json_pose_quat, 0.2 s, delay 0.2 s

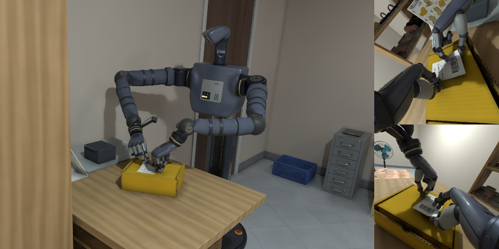R 586 -90 108, 10 51 -86, 86 39 33, 25, tips 14 27 124, 24 67 125, 7 67 125, -10 40 66, -22 39 59. L 623 8 98, -2 2 -100, -60 80 3, 0, tips 16 -45 123, 24 -48 125, 7 -48 124, -10 -43 56, -22 -42 51. Base. Camera 1723 668 661, -86 -43 -27, -46 88 7
{"right": {"position": [0.586, -0.090, 0.108], "rotation": [0.091, -0.492, -0.828, -0.253], "gripper": 0.025, "thumb": [0.014, 0.027, 0.124], "index": [0.024, 0.067, 0.125], "middle": [0.007, 0.067, 0.125], "ring": [-0.010, 0.040, 0.066], "little": [-0.022, 0.039, 0.059]}, "left": {"position": [0.623, 0.008, 0.098], "rotation": [0.005, 0.314, -0.949, -0.013], "gripper": 0.000, "thumb": [0.016, -0.045, 0.123], "index": [0.024, -0.048, 0.125], "middle": [0.007, -0.048, 0.124], "ring": [-0.010, -0.043, 0.056], "little": [-0.022, -0.042, 0.051]}, "base": [0.000, 0.000, 0.000]}

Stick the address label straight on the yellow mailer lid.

{"right": {"position": [0.579, -0.093, 0.107], "rotation": [0.092, -0.492, -0.828, -0.252], "gripper": 0.028, "thumb": [0.015, 0.025, 0.124], "index": [0.024, 0.068, 0.125], "middle": [0.007, 0.066, 0.125], "little": [-0.021, 0.039, 0.059]}, "left": {"position": [0.623, 0.010, 0.091], "rotation": [0.006, 0.313, -0.950, -0.017], "thumb": [0.017, -0.063, 0.114], "index": [0.021, -0.040, 0.121], "middle": [0.005, -0.040, 0.119]}}
